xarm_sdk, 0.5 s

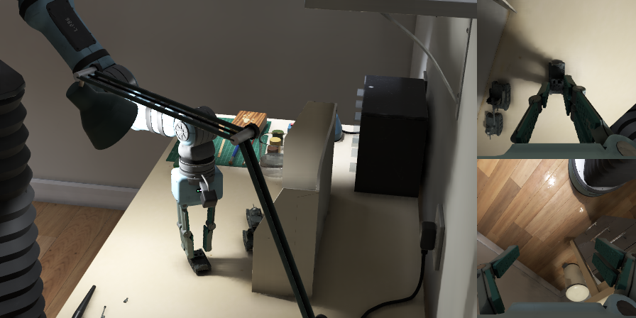R 429 -354 100, 0 0 -100, 0 100 0, 120. L 476 335 44, 0 0 -100, -26 -96 0, 25. Camera 1554 -343 793, -74 53 -41, 57 82 2
right.set_servo_cartesian([429.2, -353.9, 99.7, -180.0, 0.0, -180.0])
right.set_gripper_position(850)
left.set_servo_cartesian([476.4, 334.6, 44.2, -179.8, -0.2, -15.3])
left.set_gripper_position(176)

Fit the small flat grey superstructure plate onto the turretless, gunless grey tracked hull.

right.set_servo_cartesian([429.1, -353.9, 99.7, -180.0, 0.0, -180.0])
left.set_servo_cartesian([476.9, 334.1, 43.1, -179.9, -0.1, -15.3])
left.set_gripper_position(0)
